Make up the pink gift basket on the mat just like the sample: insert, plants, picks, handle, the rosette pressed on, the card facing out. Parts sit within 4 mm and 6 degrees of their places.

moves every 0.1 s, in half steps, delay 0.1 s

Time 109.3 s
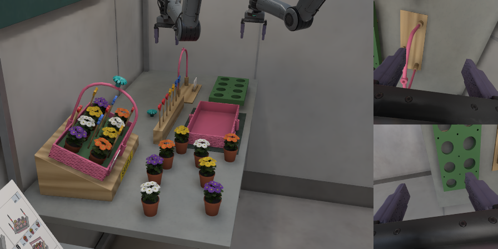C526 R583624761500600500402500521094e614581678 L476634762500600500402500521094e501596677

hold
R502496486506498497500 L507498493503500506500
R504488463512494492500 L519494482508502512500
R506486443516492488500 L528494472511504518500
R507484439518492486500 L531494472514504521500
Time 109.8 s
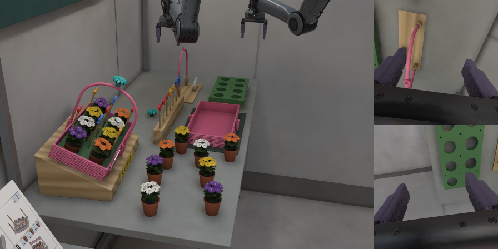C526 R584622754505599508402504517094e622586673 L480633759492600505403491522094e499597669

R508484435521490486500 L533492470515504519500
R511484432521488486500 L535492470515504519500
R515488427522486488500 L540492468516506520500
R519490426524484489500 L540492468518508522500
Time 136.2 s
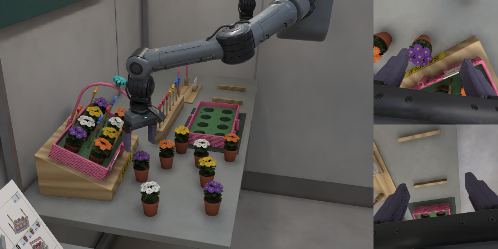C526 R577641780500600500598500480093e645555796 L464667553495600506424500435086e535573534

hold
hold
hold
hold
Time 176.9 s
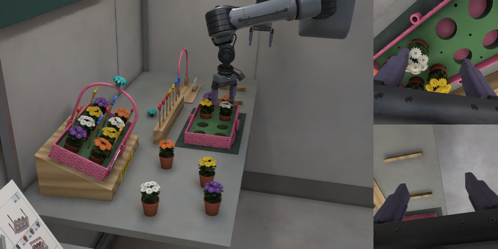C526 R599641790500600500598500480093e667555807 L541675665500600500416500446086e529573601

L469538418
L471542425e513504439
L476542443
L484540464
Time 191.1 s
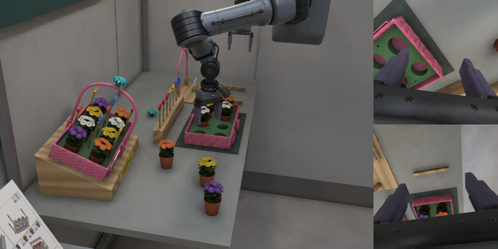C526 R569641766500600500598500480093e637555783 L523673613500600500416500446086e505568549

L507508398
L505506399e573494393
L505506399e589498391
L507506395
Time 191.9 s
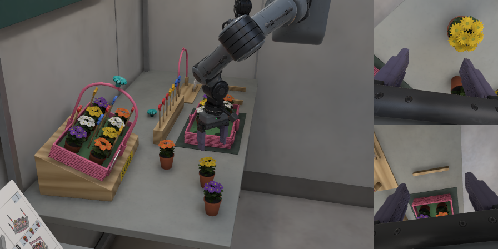C526 R569641766500600500598500480093e637554783 L525676568500600500416500446086e544563507

L503504416
L501504439
L501502469
hold
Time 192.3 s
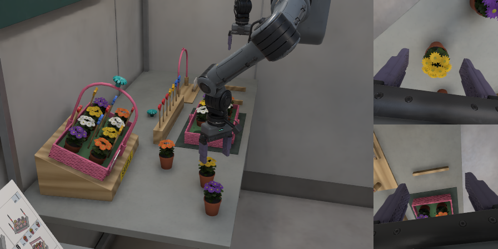C526 R569641766500600500598500480093e637554783 L526677552500600500416500446086e556559502

L500500500
hold
L497504503
L487520518
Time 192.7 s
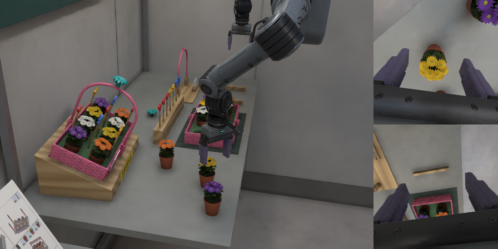C526 R569641766500600500598500480093e637554783 L526677551500600500416500446086e555560502

L477536531
L475552534
L481560526
L489558515
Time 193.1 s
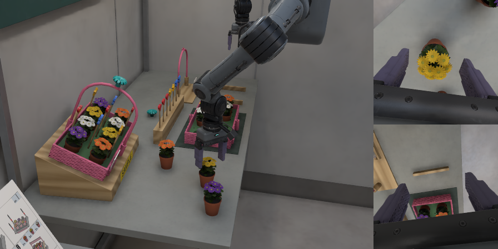C526 R569641766500600500598500480093e637554783 L522687557500600500416500446086e542566509

L496548504
L500528500
hold
hold
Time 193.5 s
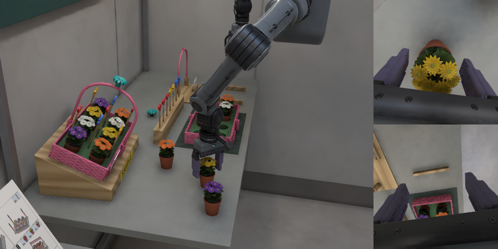C526 R569641766500600500598500480093e637554783 L521695559500600500416500446086e539569511

L500500500500500500476
L500500500
hold
hold
hold
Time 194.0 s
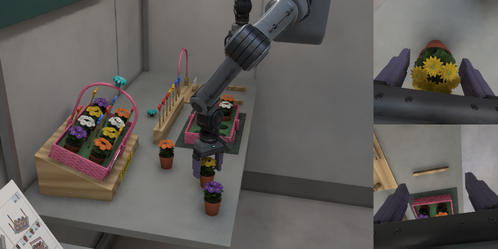C526 R569641766500600500598500480093e637554783 L521695559500600500416500446069e539569511

hold
L500496500
L500476500
L499452499
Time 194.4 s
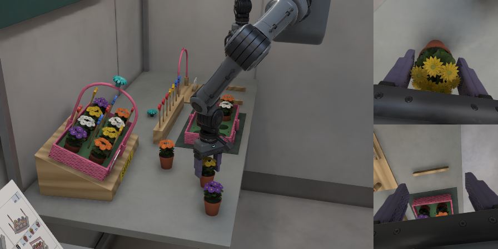C526 R569641766500600500598500480093e637554783 L521694559500600500416500446068e540568510

L499434499
L500430500
L500456500
L500486500
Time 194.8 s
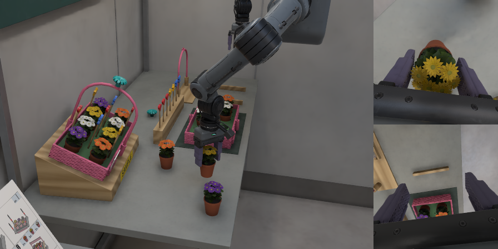C526 R569641766500600500598500480093e637554783 L521680559500600500416500446068e546563506

hold
hold
L508496529
L514492562
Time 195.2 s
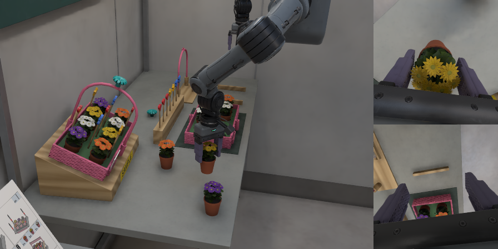C526 R569641766500600500598500480093e637554783 L521680559500600500416500445068e544563507

L517488586
L520486594
L520486597e421524560
L521486598e417524570
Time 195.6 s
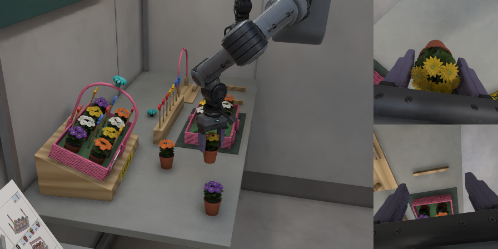C526 R569641766500600500598500480093e637554783 L525677578500600500416500445068e530569517

L519486598e420528581
L521486598e424528593
L521486598e428526600
L521486598e436524609
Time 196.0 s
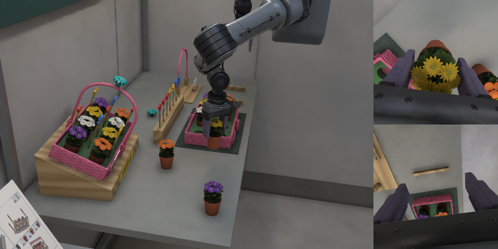C526 R569641766500600500598500480093e637554783 L530674600500600500416500446068e513575537

L521486598e443518616
L521486598e445498628
L519486598e454490631
L519486598e463478632
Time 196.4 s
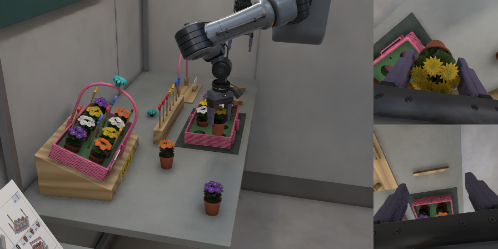C526 R569641766500600500598500480093e637554783 L535671622500600500416500446068e501576565

L520486597e477478628
L520486597e489472625
L523494597e503484619
L520508594e513504601
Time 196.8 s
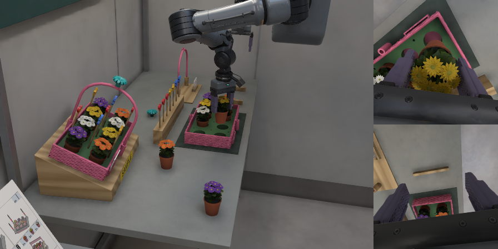C526 R569641766500600500598500480093e637554783 L539668643500600500416500446068e499571593

L518534581
L514556564
L509562538
L502554515e517546508
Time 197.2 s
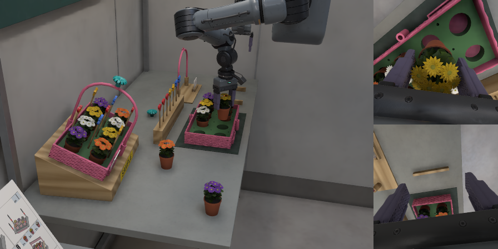C526 R569641766500600500598500480093e637554783 L543677660500600500416500445068e504579606

L500532503
hold
hold
hold
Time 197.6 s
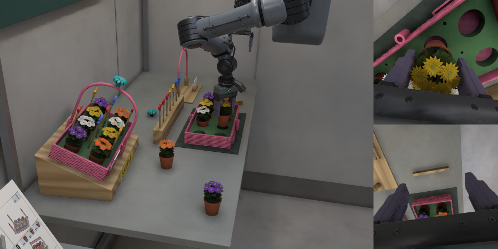C526 R569641766500600500598500480093e637555783 L543683661500600500416500446068e505583606

L499522499
L497544500
L499546501
L499536501
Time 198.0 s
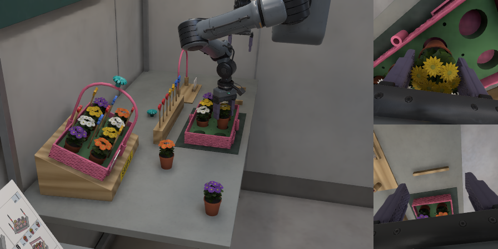C526 R569641766500600500598500480093e637555783 L543689661500600500416500445068e507587606

L500520500
hold
L500500500
hold
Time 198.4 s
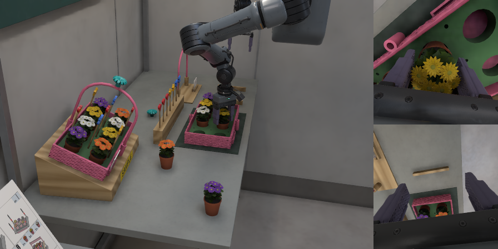C526 R569641766500600500598500480093e637555783 L543693661500600500416500446068e507589606

L500500500500500500514
L500500500500500500512
hold
hold
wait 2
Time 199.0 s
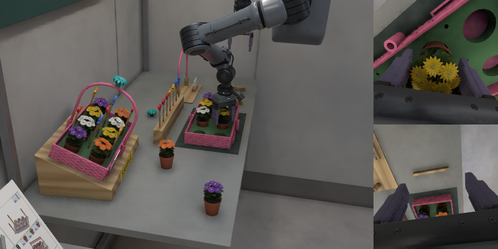C526 R569641766500600500598500480093e637555783 L543693661500600500416500446080e507589606

hold
hold
L500464497
L498428490e480456492
L494414471e472444477
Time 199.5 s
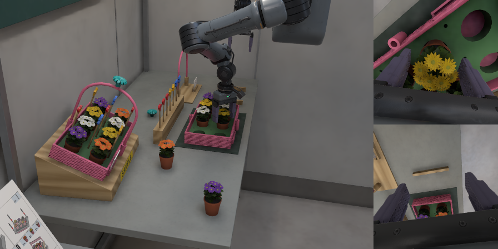C526 R569641766500600500598500480093e637555783 L543685660500600500416500446080e505584605

L495418446
L495440420
L493464401
L491486391
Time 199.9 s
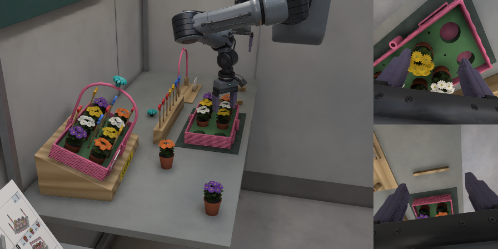C526 R569641766500600500598500480093e637555783 L541672644500600500416500446080e499575590

L489500390e496482391
L491504389e505480385
L491504389500500500506
L491504389
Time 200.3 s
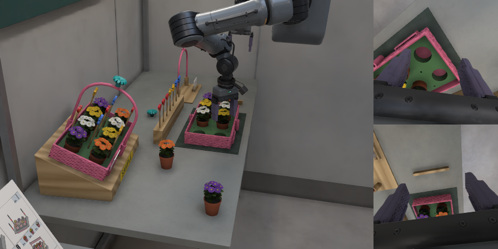C526 R569641766500600500598500480093e637555783 L539672619500600500416500446080e500571564

L492502390
L491502391e570490355
L491504391e592492351
L492504390e614490358
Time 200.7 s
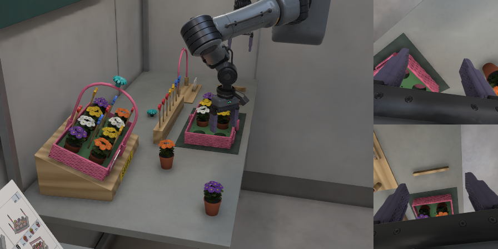C526 R569641766500600500598500480093e637555783 L536672595500600500416500446086e515569532

L491504389
L491504386
L489502387
L489502390
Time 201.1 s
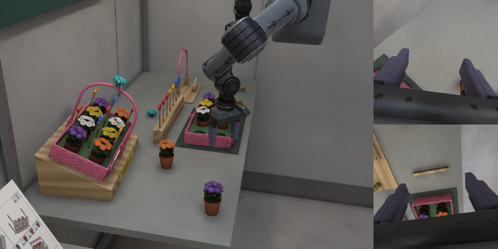C526 R569641766500600500598500480093e637555783 L534673570500600500416500446086e543563507

L489504390
L489504390
L492502390
L491502391
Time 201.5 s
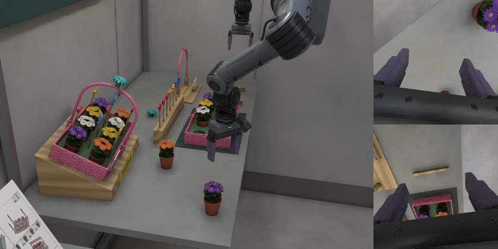C526 R569641766500600500598500480093e637555783 L532674546500600500416500446086e567557499

L489504390e569488493
L489506390
L491508394
L492512414
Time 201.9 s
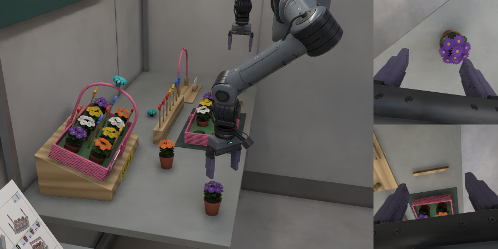C526 R569641766500600500598500480093e637555783 L530675522500600501416500446086e579554498

L494516438
L497512468
hold
hold
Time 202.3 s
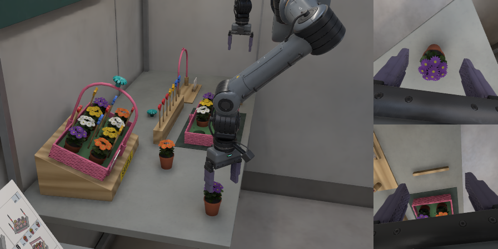C526 R569641766500600500598500480093e637555783 L529677513500600500416500446086e578554498

L500500500
L497502503
L487518518
L476536532
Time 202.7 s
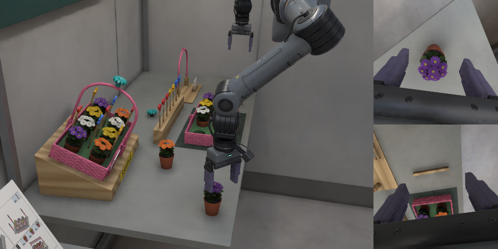C526 R569641766500600500598500480093e637555783 L528679514500600500416500446086e576554498

L473552535499500501500
L480560528
L491558516
L497548506
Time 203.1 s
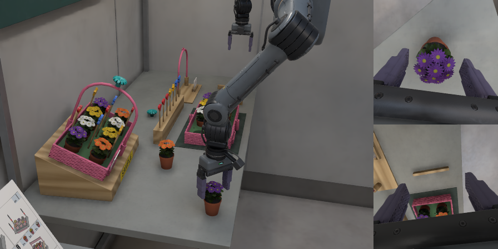C526 R569641766500600500598500480093e637555783 L524691521500600500416499446086e561559501

L500528500
hold
hold
L500500500500500500476
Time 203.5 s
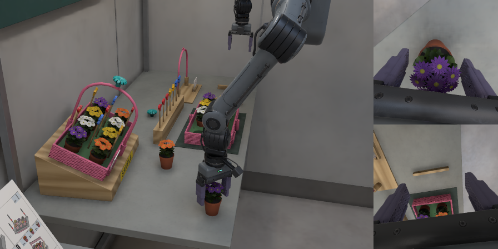C526 R569641766500600500598500480093e637555783 L524695520500600500416499446086e558561502

hold
hold
hold
hold
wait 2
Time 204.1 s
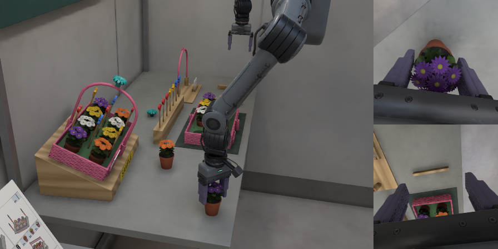C526 R569641766500600500598500480093e637555783 L524695520500600499416499446068e558561502

hold
L501496501
L500476500
L500452500
L501432499
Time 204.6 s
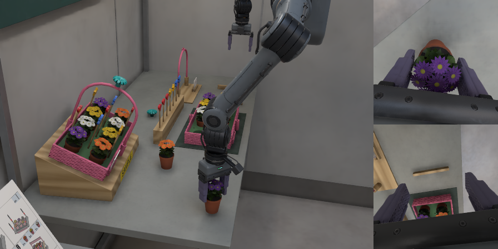C526 R569641766500600500598500480093e637555783 L524690521499600500416499446068e562559500

L500430500
L500456500
hold
hold
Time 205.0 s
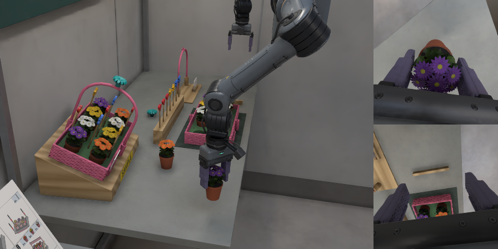C526 R569641766500600500598500480093e637555783 L524680521499600500416499446068e570556499

L500500500
L499498504
L497496533
L496492567
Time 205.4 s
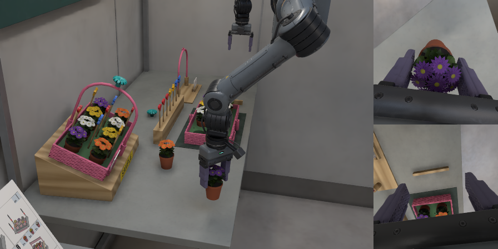C526 R569641766500600500598500480093e637555783 L524679524500600500416499445068e569556499

L493490591
L490488602
L493488605
L494488608
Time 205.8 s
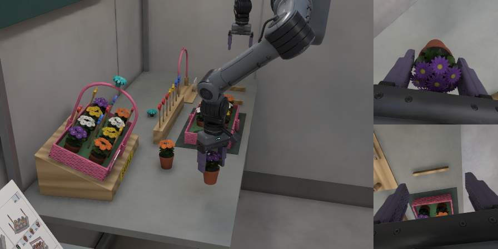C526 R569641766500600500598500480093e637555783 L522677545499600499416499445068e558559501

L494488608501500499500
L492488607
L492486607
L492486607
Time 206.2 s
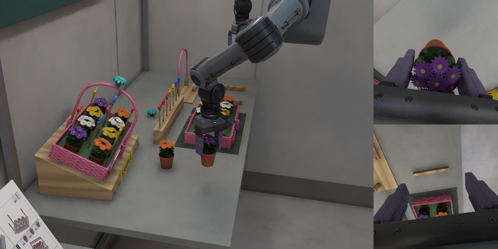C526 R569641766500600500598500480093e637555783 L521674569500600500416500445068e540564509

L492488607e407524567
L492488607e406520579
L492488607e412520588
L493488605e421520593
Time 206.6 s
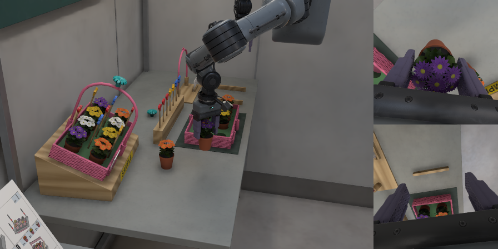C526 R569641766500600500598500480093e637554783 L519672593500600500416500445068e520569527

L495488606e428518600
L492486607e437514602
L492486607e445510607
L493488605e448490613
